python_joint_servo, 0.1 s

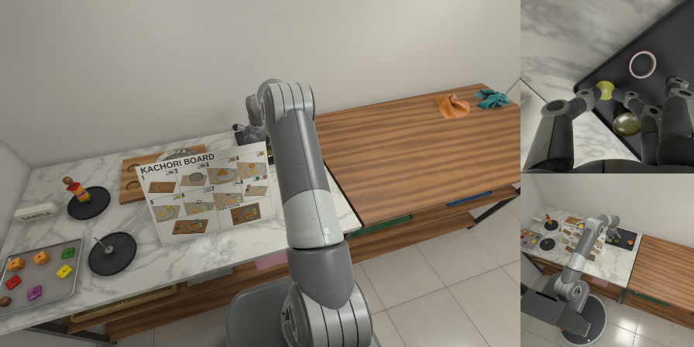R joints 6 58 1 72 -9 56 15, 751 -49 30, 6 8 -100, 77 -63 0, 17, tips 0 -22 174, 30 105 172, 0 18 177, -30 104 172. Torso joints 804. Base. Camera 13 135 828, 61 -18 -77, -28 -96 0
arm.servo_j([0.112, 1.006, 0.014, 1.250, -0.161, 0.973, 0.259])
arm.gripper.move(0.017)
arm.move_thumb(0.000, -0.022, 0.174)
arm.move_index(0.030, 0.105, 0.172)
arm.move_middle(0.000, 0.018, 0.177)
arm.move_ring(-0.030, 0.104, 0.172)
torso.move(0.804)
base.move(0.000, 0.000, 0.000)

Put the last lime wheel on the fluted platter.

arm.servo_j([0.110, 0.986, 0.012, 1.257, -0.165, 0.987, 0.256])
arm.gripper.move(0.002)
arm.move_thumb(0.000, -0.019, 0.174)
arm.move_middle(0.000, 0.012, 0.174)
arm.move_ring(-0.030, 0.102, 0.174)
